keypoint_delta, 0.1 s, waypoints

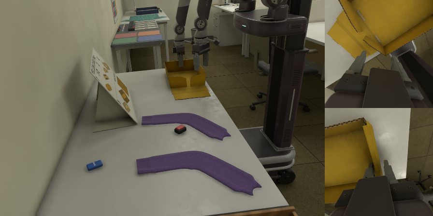R 77 505 1623, 0 100 0, -7 0 100, 30. L 174 436 1338, 0 100 1, 67 -1 74, 72. Base. Camera 556, -4 45 89, 100 8 0

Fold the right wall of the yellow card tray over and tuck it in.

R499500500501500499501500499 L525500489513501492488500504 B500500500
